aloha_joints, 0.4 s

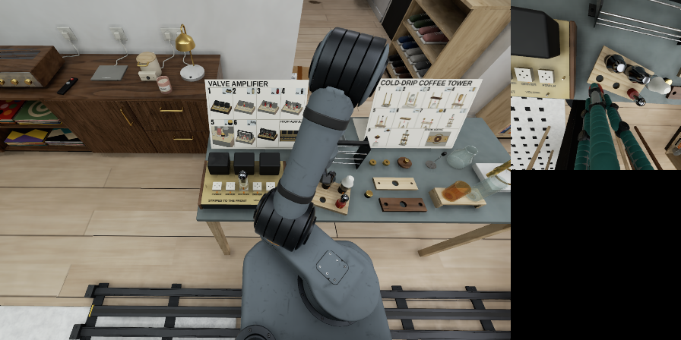R joints -45 73 24 135 -6 24 -83, 406 -12 136, 0 0 -100, 76 -65 0, 27. Torso joints 772. Base. Camera 8 169 832, 53 1 -85, 1 -100 0
[-0.787, 1.268, 0.425, 2.357, -0.107, 0.413, -1.441, 0.21, 0.772, 0.000, 0.000, 0.000]

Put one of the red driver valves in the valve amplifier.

[-0.909, 1.178, 0.368, 2.349, -0.117, 0.493, -1.220, 0.17, 0.772, 0.000, 0.000, 0.000]
